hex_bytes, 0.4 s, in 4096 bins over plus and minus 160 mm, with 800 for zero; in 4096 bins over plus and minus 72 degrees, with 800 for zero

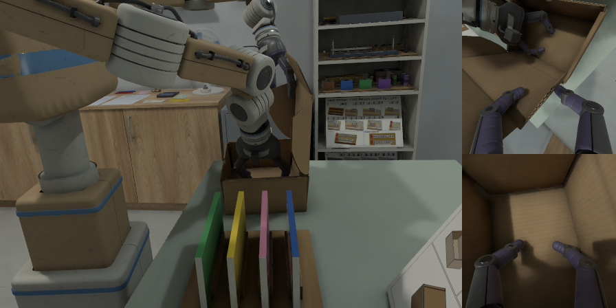R 51 350 795, 12 88 46, 97 0 -25, 47, tips 0 -33 146, 0 30 146. L 116 185 897, 18 84 -51, -28 54 79, 49, tips 0 34 146, 0 -31 147. Base. Camera 1169, -2 33 94, 100 7 0

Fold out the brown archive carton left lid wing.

7F48067FC80080080096780080080080081180C89F8936F17FB8018C8A1C8007F2803800800800800800800
